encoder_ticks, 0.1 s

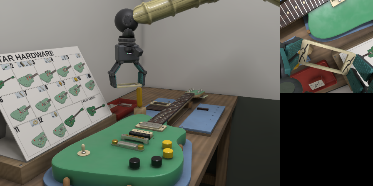R joints 127 40 39 84 -58 -71 76, 843 -364 166, 0 1 -100, 77 63 0, 98. Torso joints 637. Base. Camera 469 568 379, 32 -92 -24, -94 -33 0
3494,2503,2489,3007,1392,1245,2918,98,637,0,0,2048

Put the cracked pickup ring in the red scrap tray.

3454,2511,2516,2917,1381,1213,2694,91,637,0,0,2048
